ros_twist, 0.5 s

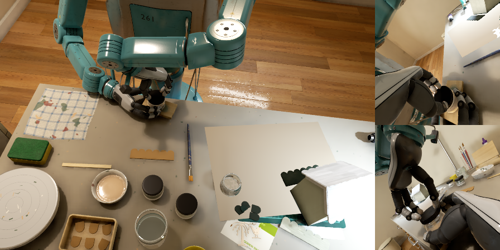R 385 13 791, -26 94 -21, 96 28 7, 58, tips 15 11 125, 22 83 126, 4 84 126. L 387 15 829, 0 1 -100, 52 -85 -1, 38, tips 14 -23 123, 22 -74 124, 3 -76 125. Camera 926 113 1485, -55 1 -83, -9 99 8

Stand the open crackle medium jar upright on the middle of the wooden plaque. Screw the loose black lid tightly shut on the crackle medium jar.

right_twist: {linear: {x: 0.004, y: -0.008, z: 0.000}, angular: {x: 0.00, y: 0.00, z: 0.00}}
right_gripper: {position: 0.056}
right_thumb: {thumb_x: 0.001, thumb_y: 0.002, thumb_z: 0.000}
right_index: {index_x: 0.000, index_y: 0.000, index_z: 0.000}
right_middle: {middle_x: 0.000, middle_y: 0.000, middle_z: 0.000}
left_twist: {linear: {x: 0.000, y: 0.000, z: 0.000}, angular: {x: 0.00, y: 0.00, z: 0.00}}
left_gripper: {position: 0.023}
left_thumb: {thumb_x: 0.000, thumb_y: 0.000, thumb_z: 0.000}
left_index: {index_x: 0.000, index_y: 0.000, index_z: 0.000}
left_middle: {middle_x: 0.000, middle_y: 0.000, middle_z: 0.000}
